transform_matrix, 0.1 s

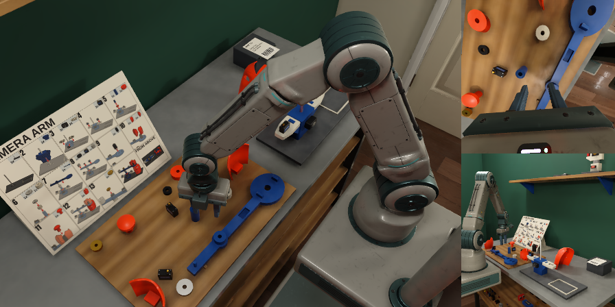R 405 268 109, 0 -2 -100, -89 -45 1, 42. Base. Camera 50 613 946, 39 -49 -78, -78 -63 0
matrix: 0.449 -0.893 -0.003 0.405 -0.893 -0.449 -0.015 0.268 0.013 0.009 -1.000 0.109; gripper: 0.042
base: 0.000 0.000 0.000

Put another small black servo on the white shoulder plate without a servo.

matrix: 0.511 -0.860 -0.001 0.404 -0.860 -0.511 -0.003 0.325 0.003 0.002 -1.000 0.100
